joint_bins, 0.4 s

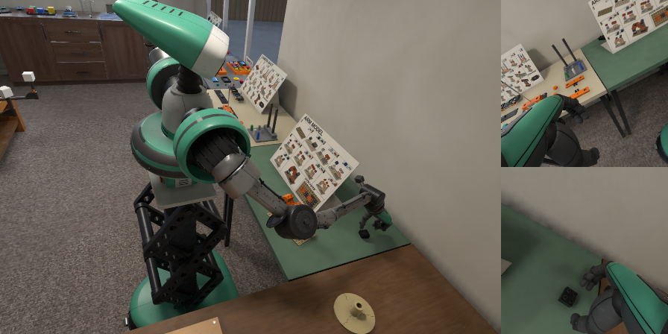R joints 44 35 -34 63 37 -59 26, 626 -339 75, -7 9 -99, 97 -23 -8, 47, tips 15 17 124, 23 79 125, 7 79 125, -9 40 66, -21 39 59. L joints 13 134 -97 121 55 41 36, 114 503 143, 3 -17 -98, -100 2 -3, 50, tips 15 -14 124, 24 -79 125, 7 -79 125, -10 -40 66, -21 -39 59. Torso joints 340. Base. Camera -194 -785 884, 40 69 -60, 90 -42 11

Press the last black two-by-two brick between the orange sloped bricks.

135 113 125 100 121 142 128 134 128 126 128 128 129 128 128 129 128 127 128 128 128 128 128 128 128 128 128 128 128 128 133 128 128 128 128 128 128 128 128 128 128 128 128 128 128 128 128 128 128 128
